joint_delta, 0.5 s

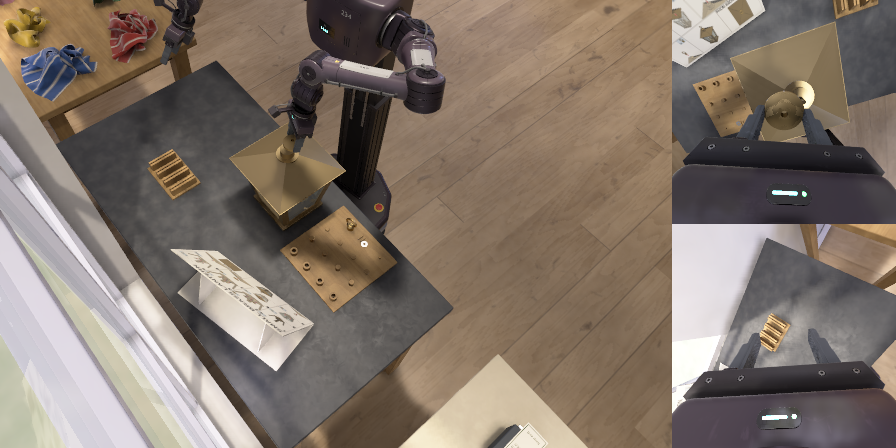R joints 137 88 -130 123 -82 -19 11, 452 -422 394, 42 -22 -88, -86 -40 -31, 69. L joints 117 38 -108 120 -71 10 139, 439 98 397, 16 -10 -98, -54 -84 0, 54. Torso joints 943. Base. Camera 1183 762 1725, -40 -26 -88, -64 77 7

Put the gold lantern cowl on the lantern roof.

R500499500501500500502500 L477426504485509483599490 B500500500
